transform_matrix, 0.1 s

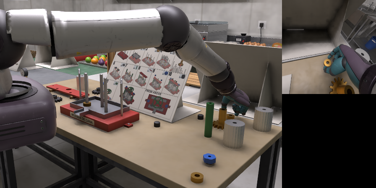R 837 56 20, 14 35 -93, 92 -38 0, 19, tips 15 23 124, 15 71 126, 6 43 74, -10 40 66, -21 39 59. Base. Camera -14 -616 391, 53 80 -28, 83 -55 1
matrix: 0.357 0.923 0.143 0.837 0.854 -0.385 0.351 0.056 0.379 -0.003 -0.926 0.020; gripper: 0.019; thumb: 0.015 0.023 0.124; index: 0.015 0.071 0.126; middle: 0.006 0.043 0.074; ring: -0.010 0.040 0.066; little: -0.021 0.039 0.059
base: 0.000 0.000 0.000

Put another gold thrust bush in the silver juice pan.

matrix: 0.357 0.923 0.144 0.837 0.854 -0.385 0.350 0.057 0.379 -0.003 -0.926 0.018; gripper: 0.015; thumb: 0.015 0.027 0.124; index: 0.015 0.066 0.125; little: -0.022 0.039 0.059
